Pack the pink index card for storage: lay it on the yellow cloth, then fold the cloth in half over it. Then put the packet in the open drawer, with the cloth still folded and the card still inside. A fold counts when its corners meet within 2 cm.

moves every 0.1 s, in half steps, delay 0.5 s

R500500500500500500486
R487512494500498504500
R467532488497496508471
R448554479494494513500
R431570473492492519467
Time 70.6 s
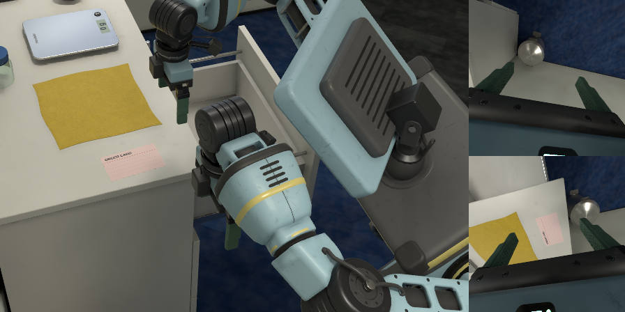C546 R488778552501600500537499407110e542730606 L512755455499600500537500407110e555729399

R421578470491492521500
R419580470491492521477
R427570471492492519500
R440556476492492517500
R462536485495496511500
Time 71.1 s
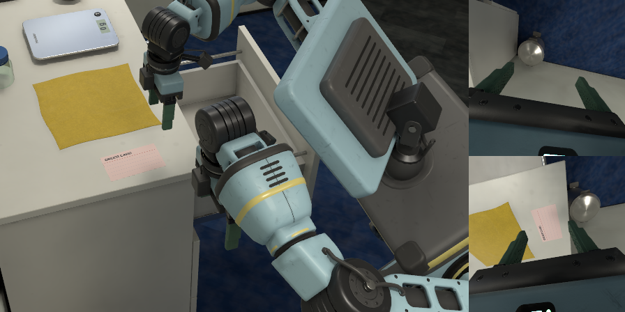C546 R478788548492600496541500409058e538731604 L512755455499600500537500407110e555729399

R485516494497498506500
R496502498
hold
hold
R500508500
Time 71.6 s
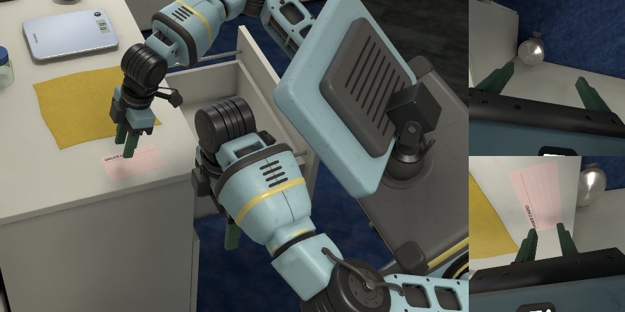C546 R461805541478597489546500411035e529733598 L511755455500600500537500407110e555729399

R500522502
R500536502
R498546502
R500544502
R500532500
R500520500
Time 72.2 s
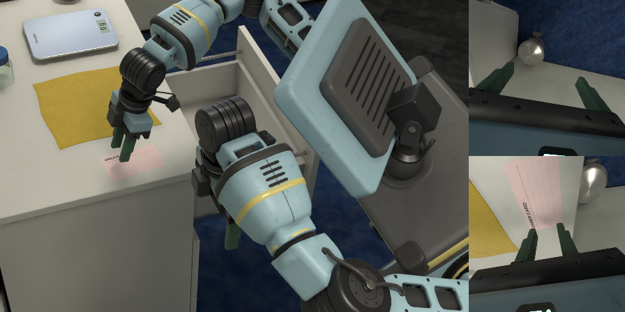C546 R461807541477597488547500412035e528734598 L512755455500600500537500407110e555729399

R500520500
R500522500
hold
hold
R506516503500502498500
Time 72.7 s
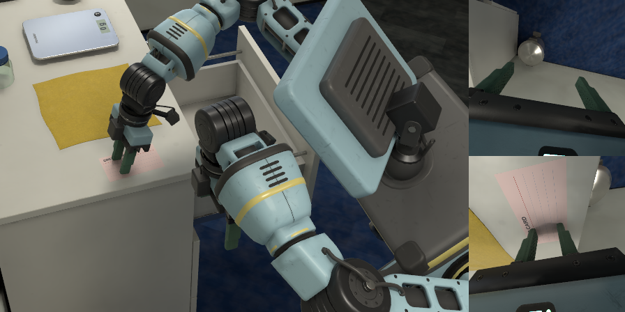C546 R461815541477597488547500412035e527736597 L512755455499600500537500407110e555729399

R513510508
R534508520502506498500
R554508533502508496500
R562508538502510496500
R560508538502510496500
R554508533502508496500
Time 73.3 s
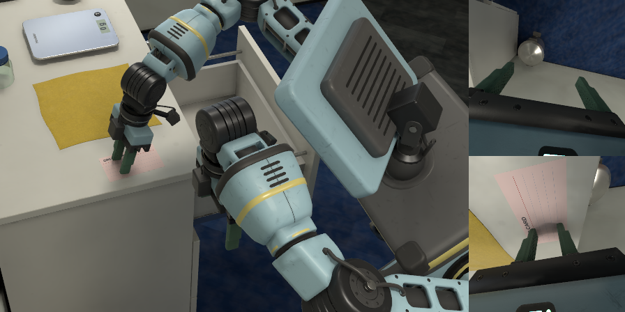C546 R461815542477596487546500411035e527737598 L511755455500600500537500407110e555729399

R549508528503506494500
R545508524503506494500e533632528
R545508524502506496500e534660514
R549508526502506498500e540640503
R547508526e537594496
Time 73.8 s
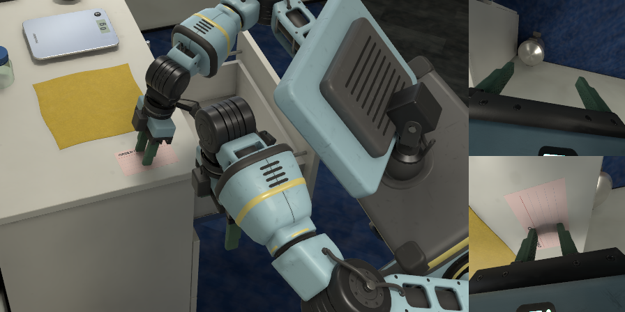C546 R475815550477597490539500408035e540750611 L512755455500600500537501407110e555729399

R539508523502502496500
R530508518
R523508513
R515508508
R507508505
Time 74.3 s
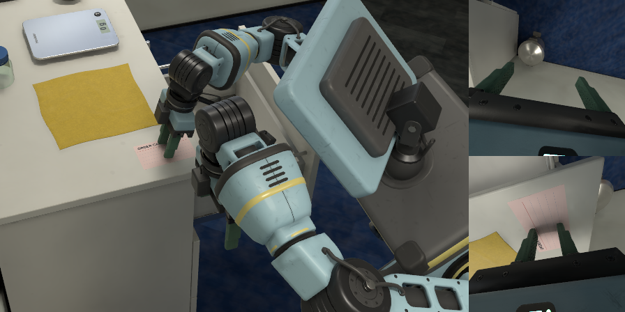C546 R487815556477597491535500406035e549784614 L512755455499600500537501407110e555729399

hold
hold
R508508503502498496500
R511510505503498494500
R519510508503498492500
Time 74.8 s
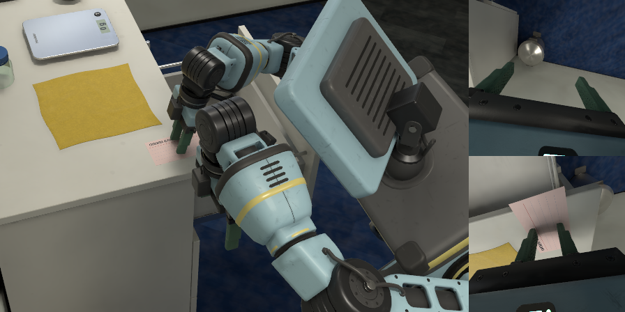C546 R491815558478597492534500406035e553790614 L512755455500600500537501407110e555729399

R525508509503496490504e509492505
R525500509503496490500e509484509
R521492507503496490528e501478508
R519486506505496493500e499482506
R521484507505496493537e501480506
R527492507503496492500e507486505
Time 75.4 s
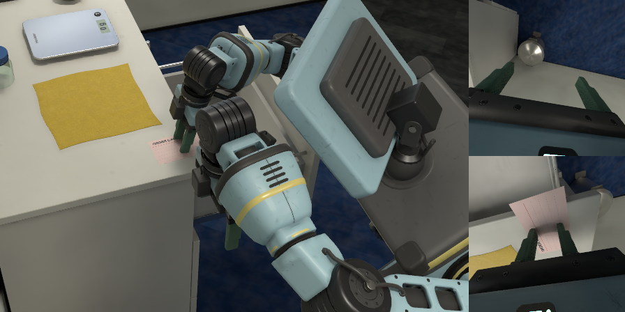C546 R494815560482598493536500407039e554790615 L512755455500600500537500407110e555729399

R529502508503496492511e513494506
R527512509e523500507
R519518508e524502505
R511520505500500498500e514502502
R502516500e504500500
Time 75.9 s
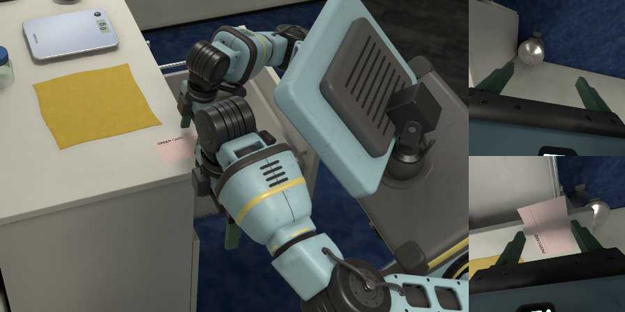C546 R500812562489599496539500408091e556785616 L512755455500600500537500407110e555729399

Re500500500
R500508500
R500508500498500500481
hold
hold
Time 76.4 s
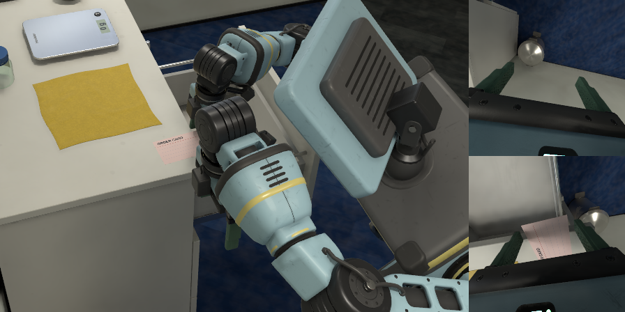C546 R505816563492600497540500408092e560786618 L512755455500600500537500407110e555729399

hold
hold
R500506498496498498497
hold
hold
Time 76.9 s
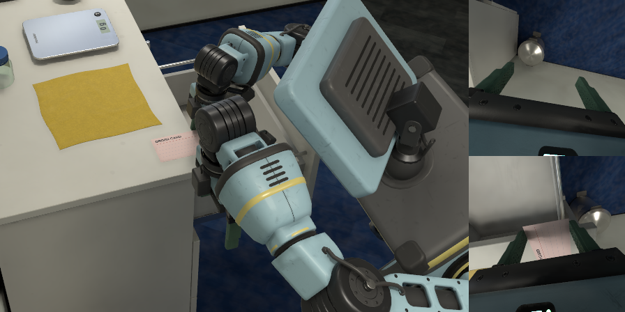C546 R505816564491600498540502408075e560786618 L512755455499600500537500407110e555729399

R499500496
R498492498498500498500
R490478501
R484464502
R482466502
R484474500
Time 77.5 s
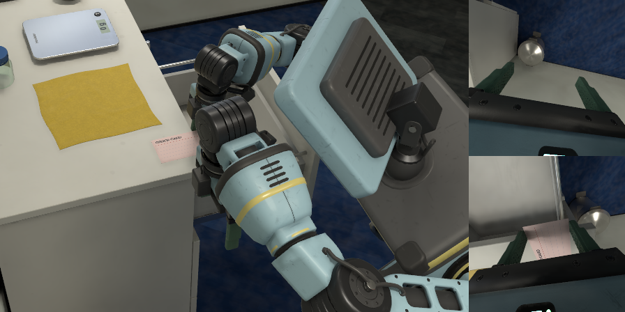C546 R505816564491600497540501408075e560786618 L512755455499600500537500407110e555729399

R490486501
hold
hold
hold
R483500510
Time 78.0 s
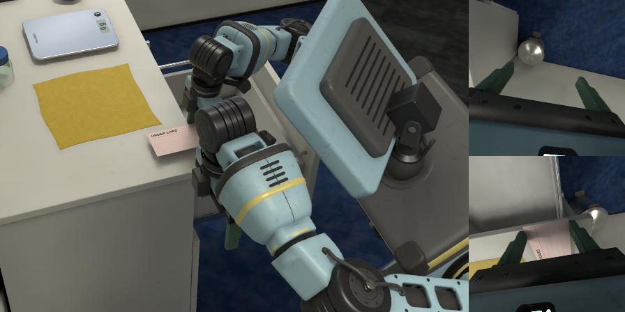C546 R502810564492600497540500408075e556782618 L512755455500600500537500407110e555729399

R463498524500500498500
R439498539
R419496548502500498500
R411494553502498498500
R411494555502498498500
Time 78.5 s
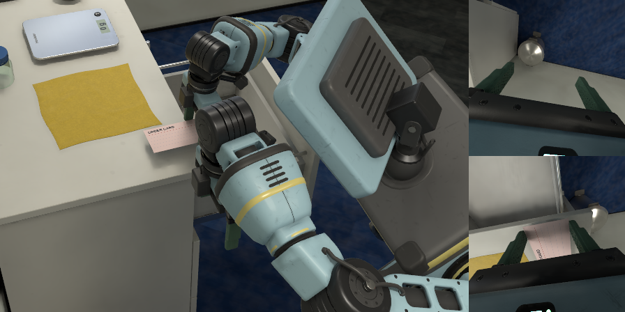C546 R500808564492600496540500408075e555780617 L512755455500600500537500407110e555729399

R413496554502500498500
R419498548
R443504535500500500500
R467508520
R487506508502500500500
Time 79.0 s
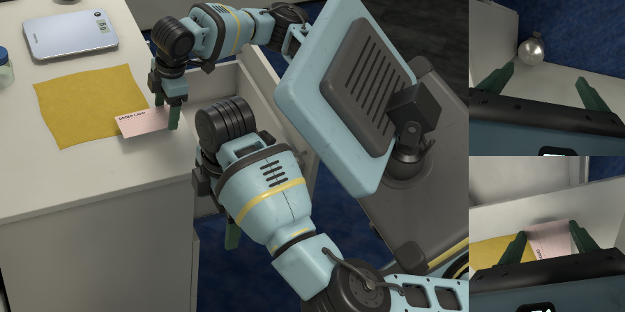C546 R479807577495600497541500409075e547768616 L512755455499600500537500407110e555729399

hold
R500500500
hold
hold
R498508504500500502500
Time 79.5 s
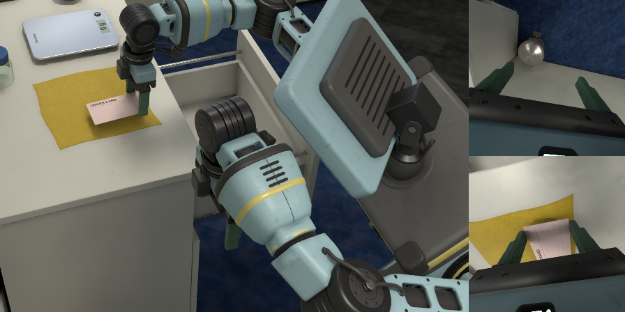C546 R466808585496600498541500409075e540758613 L512755455499600500537500407110e555729399

R495520507498500502500
R493530511498500502500
R493532511498500504500
R497524506
R500514502500500500510
R500506500
hold
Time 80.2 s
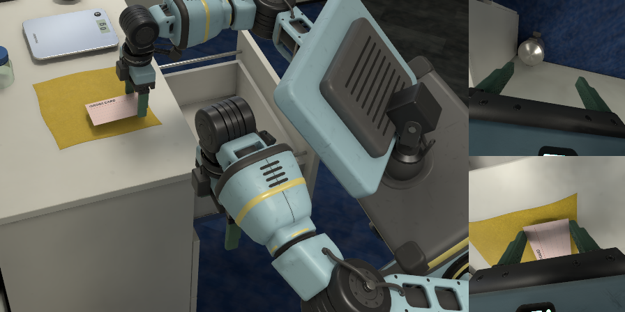C546 R465811586495600498541500409075e540759613 L512755455500600500537500407110e555729399

hold
hold
hold
hold
hold
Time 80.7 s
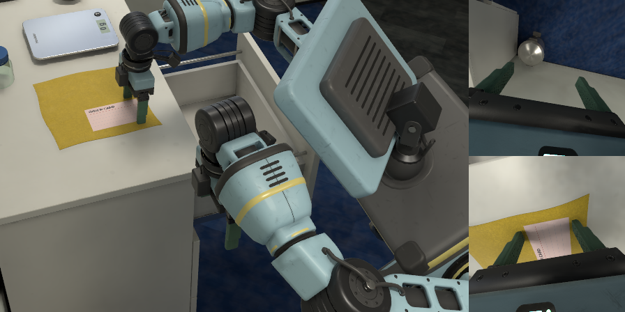C546 R464815587494600497541500409085e541760613 L512755455500600500537500407110e555729399

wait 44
R500504500
R502506498
R511508489
R521510480
R528510473
R532510470
R534510468
R534510468
R529510473
R523510481
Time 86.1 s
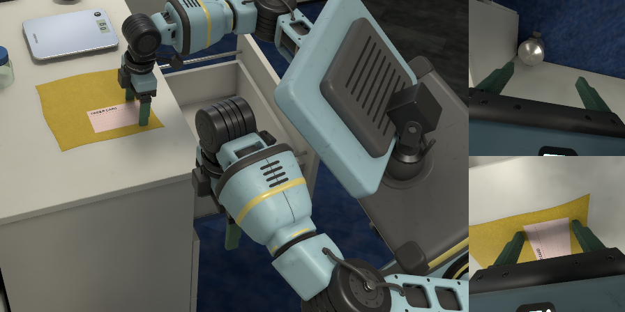C546 R466815585494600497541500409085e542761614 L512755455499600500537500407110e555729399

R513510490
hold
hold
hold
R502504502
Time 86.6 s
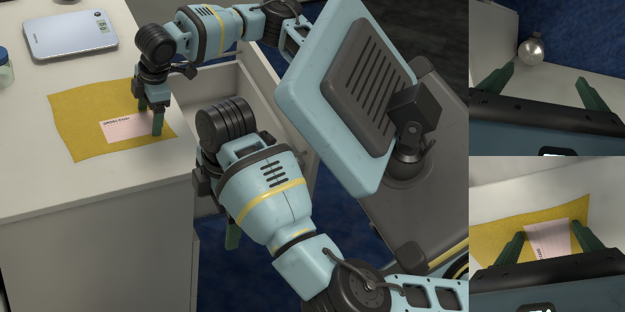C546 R475815577494600497541499409085e546767615 L512755455500600500537500407110e555729399

R501496506502504500490
R495484524500514500490
R491472543500526498490
R485474571500540496486
R481480592500554496469
R477484606499562494500
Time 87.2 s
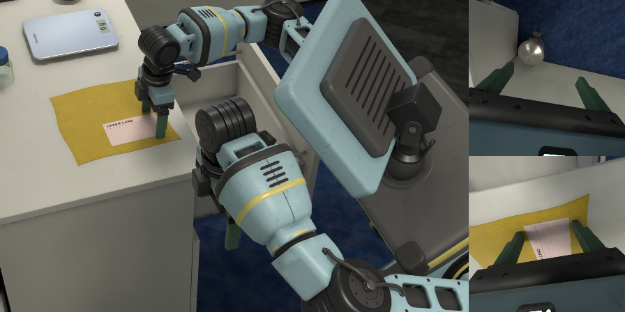C546 R476815576494600497540500408085e546767616 L511755455500600500537500407110e555729399

R479488608501564494476
R480492596501558494500
R482498578500546496497
R488506551502530498500
R495508526502516500500
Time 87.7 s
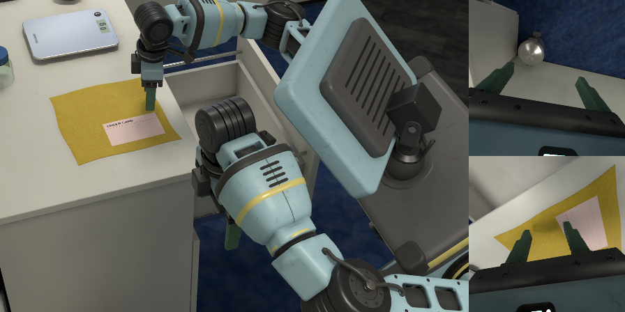C546 R472809596497600498500498400044e547768616 L512755455499600500537500407110e555729399

R499506510
R498502504500502500500
hold
hold
R499518506
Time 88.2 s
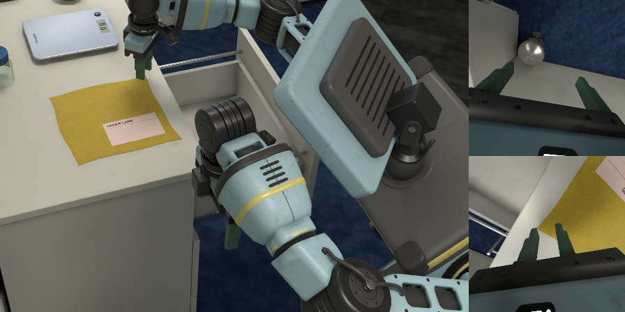C546 R468809614500600500464500407030e544764615 L512755455500600500537500407110e555729399

R497534512
R497536510
R498524504500500500490
R499512496
R499508492500500500484
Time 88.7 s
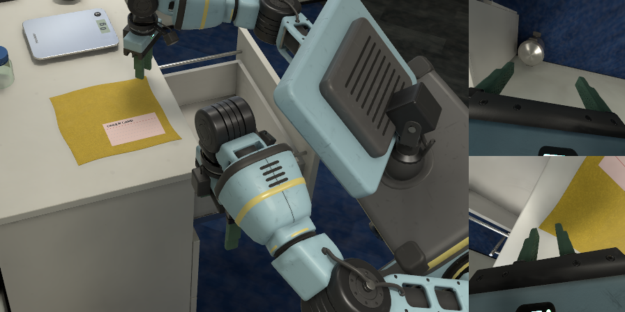C546 R468811615500600500463500407030e544764615 L512755455500600500537500407110e555729399

R497506490
R497506492502500498495
R495508489502500498495
R497508490500500500500
R499508494
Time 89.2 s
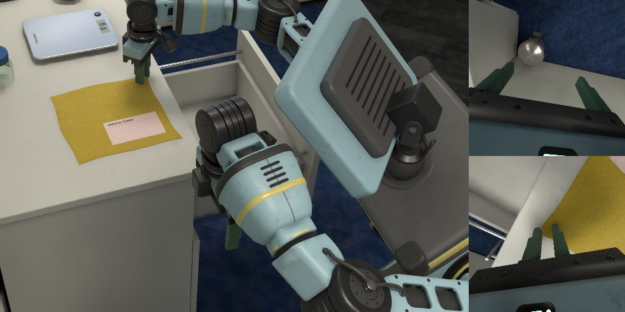C546 R467816615500600499464499407009e544764615 L512755455499600500537501407110e555729399

R500504498
R500494498
R500478496
R503452494500496500500
R505432493500492500500
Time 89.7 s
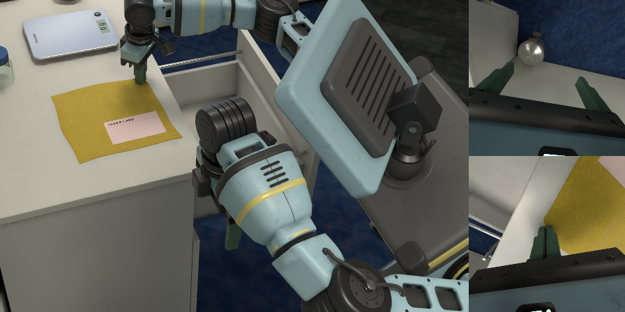C546 R466816613500600500464500407002e543762614 L512755455499600500537500407110e555729399

R507424489500484500500
R510426481500476500500
R513438473500470500500
R518452466500466498500
R521462462500462498500
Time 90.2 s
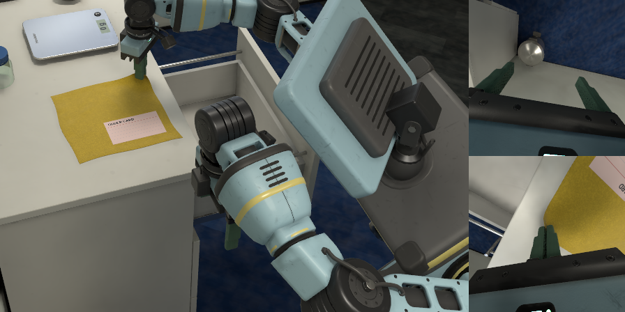C546 R466807612500600500466500406002e543761614 L512755455500600500537500407110e555729399

R519468460500460500500
R521480460500460500500
R521488458500462498500
R521496458500462498500
R519500460500460500500
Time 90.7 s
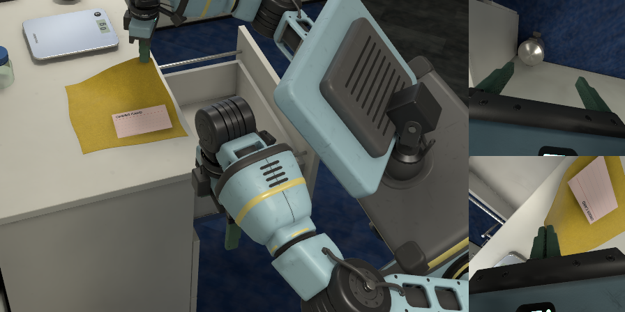C546 R470791604500600500494500400002e543759614 L512755455500600500537500407110e555729399

R519504460500460500500
R521508460500462500500
R521514460500462500500
R519520462500462500500
R519526464500460498500
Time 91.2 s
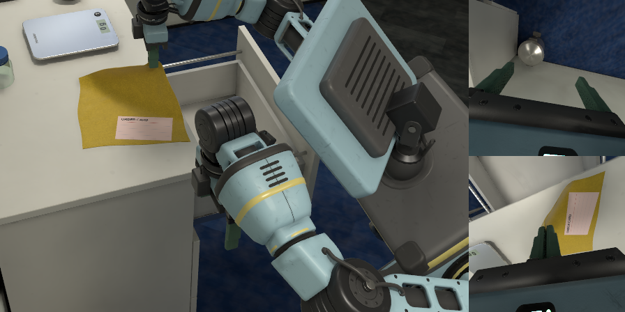C546 R476788593500600500531500405002e544761615 L512755455500600500537500407110e555729399

R517526464500462498500
R514520469498470500500e506502503 Le500500500
R511514479498478500500
R507508489500488500500
hold
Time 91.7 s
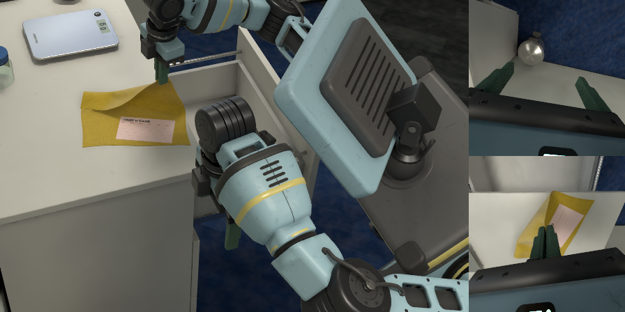C546 R481792583500600500563500422002e545765615 L512755455500600500537500407110e555729399

hold
hold
R500502500
R507508489
R517518476500498500500
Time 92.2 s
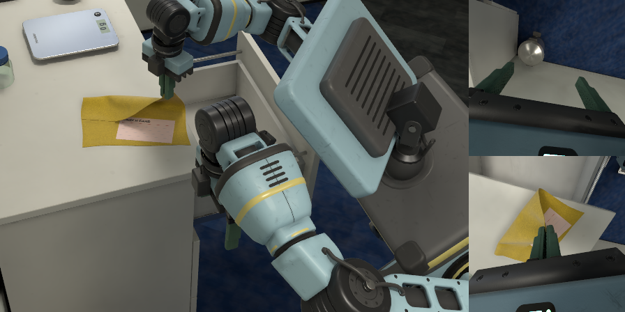C546 R484795578500600500575500434002e546765616 L512755455500600500537500407110e555729399

R524526467
R527530463500498500500
R527534463500496500500
R525536465
R520532470
R517526478498498500500
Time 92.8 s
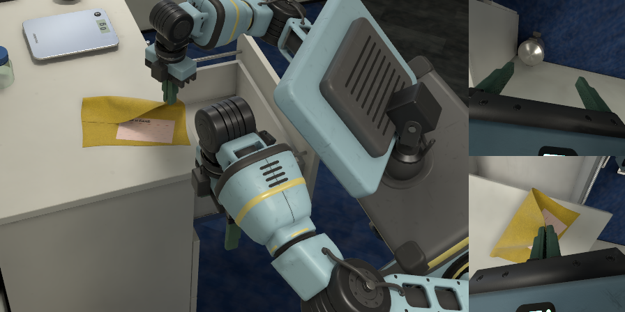C546 R487799574500600500576500435002e547767616 L512755455500600500537500407110e555729399

R510516487
hold
hold
hold
hold
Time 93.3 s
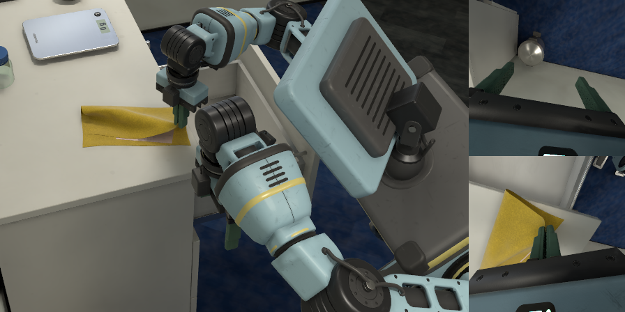C546 R493806566500600500577500436002e548769616 L512755455500600500537500407110e555729399

hold
R502506496
R503514490
R504524486
R504528486
R503524492
R502516496500500500524
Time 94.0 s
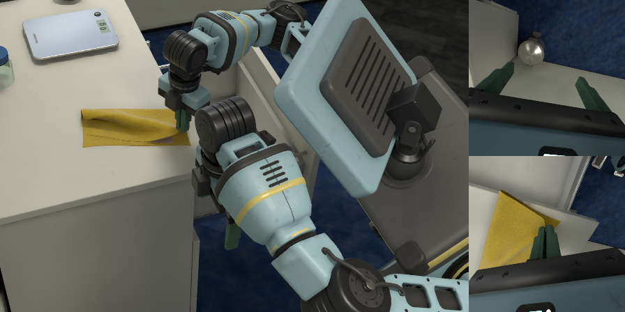C546 R494808565500600500577500437002e548770616 L512755455500600500537500407110e555729399

hold
R500502500
hold
hold
hold
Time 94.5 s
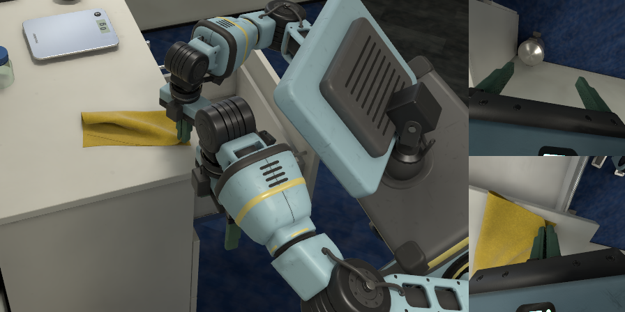C546 R495814562500600500577500437003e548770616 L512755455500600500537500407110e555729399

R500490500
R500478500
R496460500500504500500
R488450501500510500500
R468454500500526500500
R448468498500544500500
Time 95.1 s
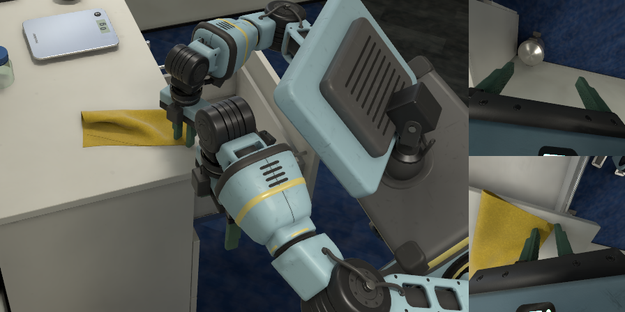C546 R495814562500600500577500437026e548770616 L512755455500600500537500407110e555729399

R432482498500558498500
R424490499500566500497
R420494498500570502500
R420496498498570502500
R420496498498568502500e453458456
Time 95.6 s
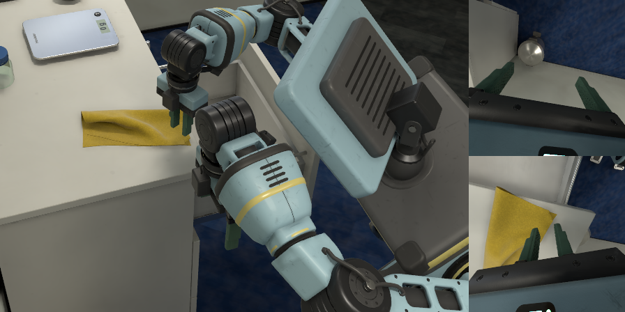C546 R490804562500600500568500426026e543761614 L512755455499600500537500407110e555729399

R419494500500568502500
R420494498500570500500
R420494498500570500500
R424498499500566502500
R430500499500560502500
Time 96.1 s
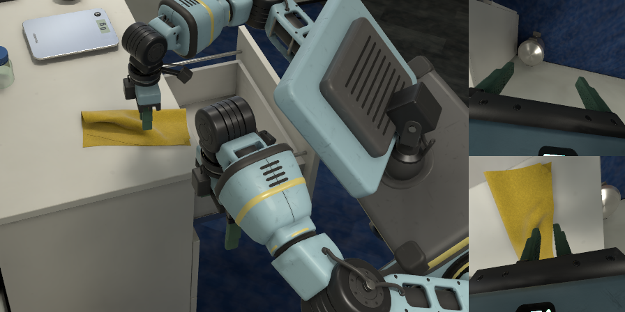C546 R469801561501600500512500401023e531744604 L512755455499600500537500407110e555729399

R450502500500542502500
R470504498500524502500
R488504501500512502500
hold
hold
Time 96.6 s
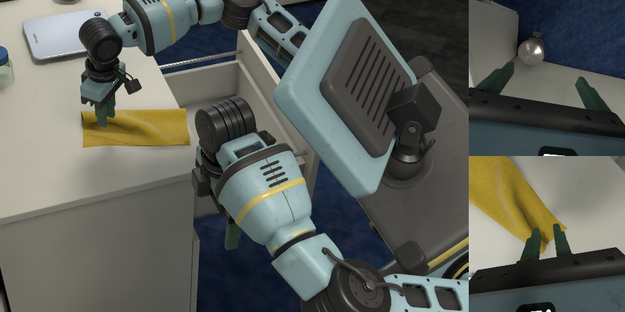C546 R448800561501600500451501413023e518737587 L512755455499600500537500407110e555729399

R500500500
R500502500500502500500
R500510502500518500500
R502518502500536500500
R502526502498554500500
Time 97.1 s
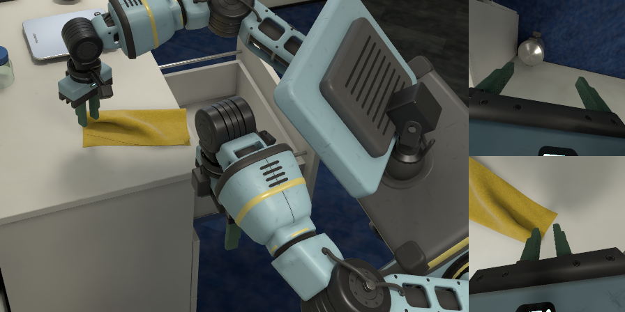C546 R442801561500600500436500423023e515737584 L512755455500600500537500407110e555729399

R501532504498562500500
R499536508500558500500
R499536512500548500500
R496534514500528500500
R496532514
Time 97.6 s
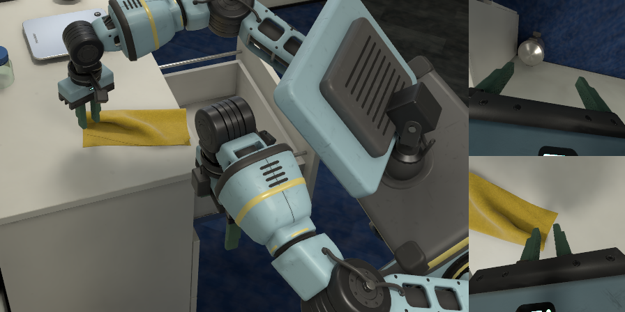C546 R442804561500600500419500441023e515738584 L512755455500600500537500407110e555729399

R497524508
R498516504
hold
R500502500
hold
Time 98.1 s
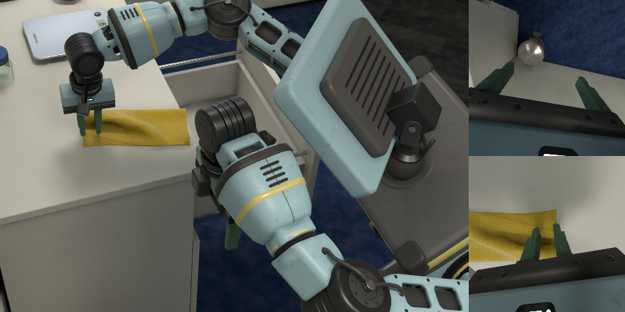C546 R442814564500600500404500472023e514741584 L512755455500600500537500407110e555729399

hold
R504502500500500500490
R508502503500500500490
R510502503500500500491
R508502503500500500493
R508502503
R508502503500500500495
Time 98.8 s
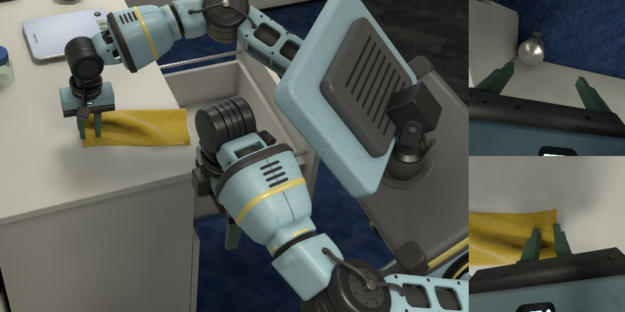C546 R442815565500600500404500472018e514742585 L512755455500600500537500407110e555729399

R506502503
R502502500500498500500
R500494498500496500500
R500486496500494500500
R499482494500494500500
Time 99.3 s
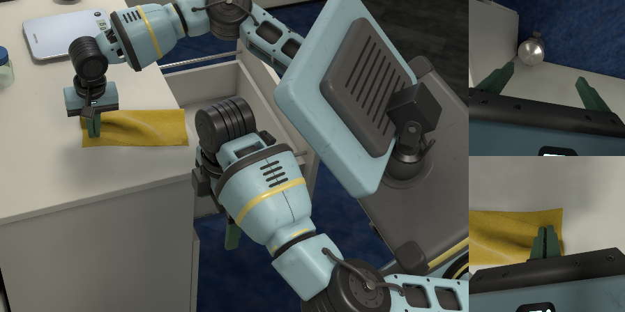C546 R444815565500600500404500472001e516741587 L512755455500600500537500407110e555729399

R499482492500494500500
hold
R500496498500498500500
hold
hold
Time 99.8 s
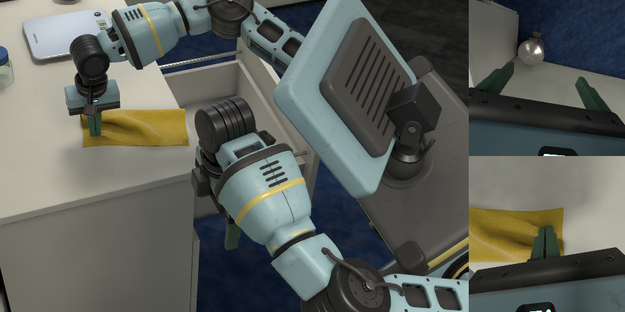C546 R444813565500600500405500468001e516740587 L512755455500600500537500407110e555729399

R499498494500494500500
R498496486500488500500
R495496475500480500500
R494500471500472500500
R491506473500472500500
R495514479500480500500
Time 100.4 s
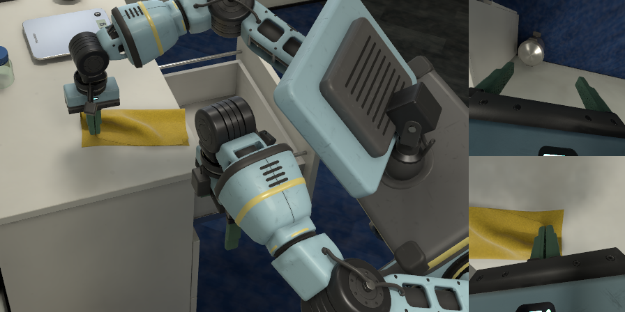C546 R444812563500600500406500465001e516740587 L512755455500600500537500407110e555729399

R498516488500488500500
R499512496500496500524
hold
R500502500500500500500
hold
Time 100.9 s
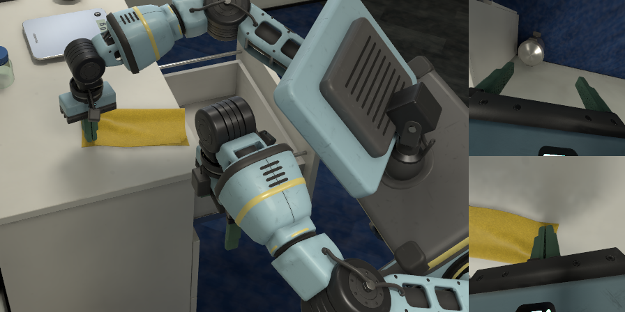C546 R443813557500600500415500447001e513740583 L512755455500600500537500407110e555729399

hold
hold
R500484500500498500500
R502468500500494500500
R508454501500474500500
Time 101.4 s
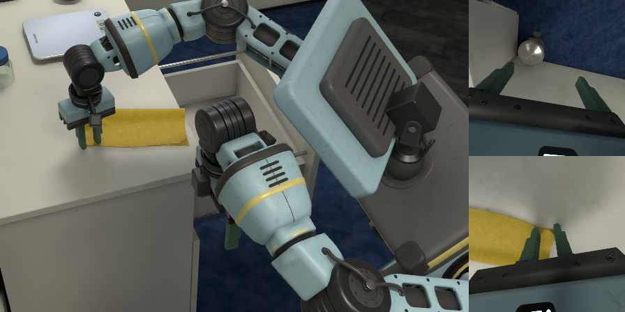C546 R443814556500600500417500445025e513741582 L512755455500600500537500407110e555729399

R516450504500454500500
R518454504500448500500
R516464504500454500500
R510480501502474500500
hold
hold
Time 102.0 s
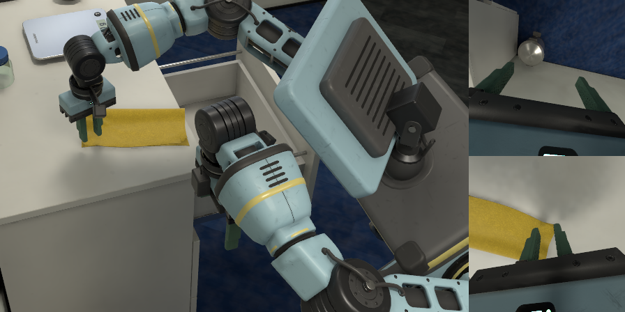C546 R444805557500600500428500430025e515738584 L512755455500600500537500407110e555729399

R498500500
hold
R502500500498496500500
R516500502500484502500
R532500506500468504504
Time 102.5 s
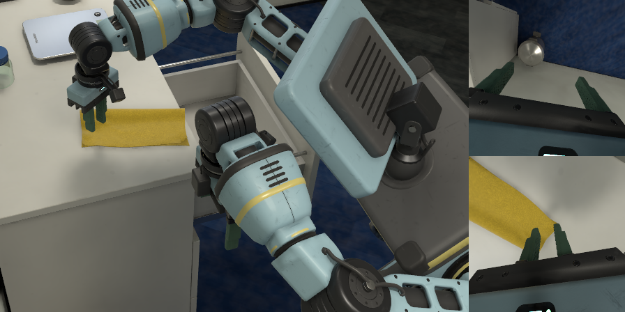C546 R446801557500600500445500417025e517736586 L512755455500600500537500407110e555729399

R549500512500448504500
R563500514499434506504
R571500515499428508500e558544572
R573500515501426508503e560554568
R571500515501426506500e555562557
